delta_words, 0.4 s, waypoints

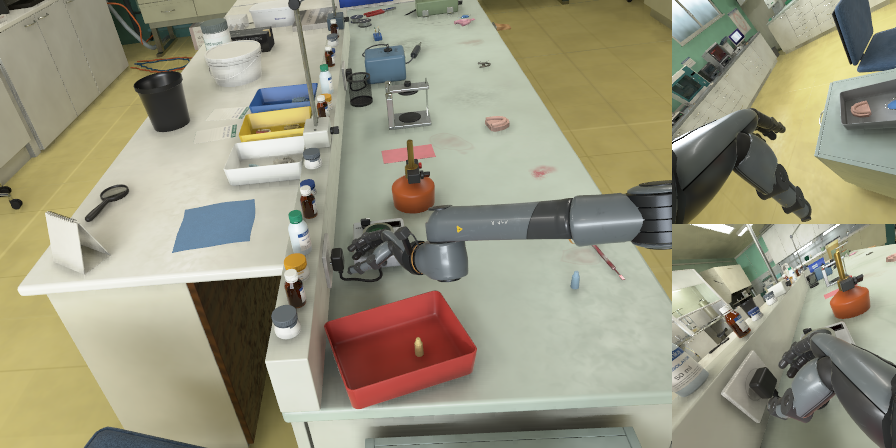R -61 724 918, -90 43 7, 10 3 100, 44, tips 17 18 124, 27 80 125, 6 75 125, -13 40 67. L 437 533 258, 0 100 0, 74 0 67, 96, tips 17 13 122, 29 -106 123, 6 -107 125, -18 -107 121. Camera 792, -8 56 82, 99 14 0

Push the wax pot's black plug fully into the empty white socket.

R right 5 down 5 near 1 cw 3 close 13t500505500i500492500m500490500r500500500 L right 0
